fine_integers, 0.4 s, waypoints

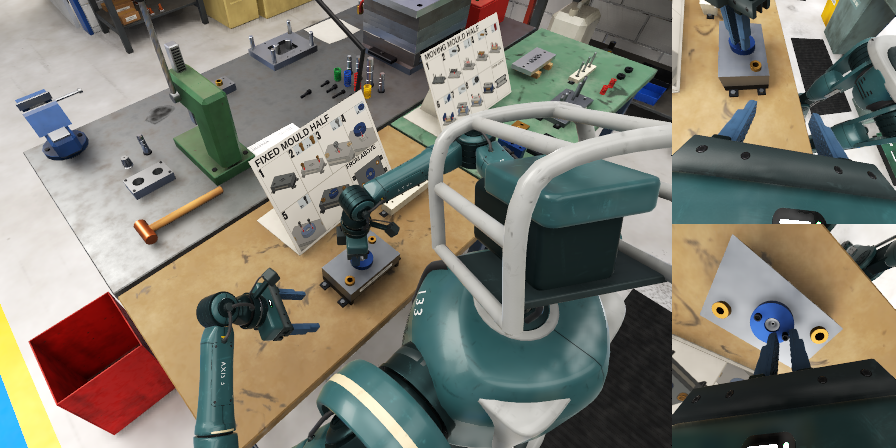R 408 -97 89, 1 0 -100, -76 64 -1, 16. L 357 105 140, -25 -73 -64, -94 33 0, 73. Base. Camera -10 322 948, 48 -41 -77, -68 -73 -3
40759,-9664,8859,-13226,28436,-65,1590,35664,10456,13980,13613,-19106,6399,7341,0,0,0

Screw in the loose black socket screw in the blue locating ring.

40721,-9636,8872,-5909,30803,-78,690,35672,10468,13954,13580,-19083,6396,7341,20,-18,-3
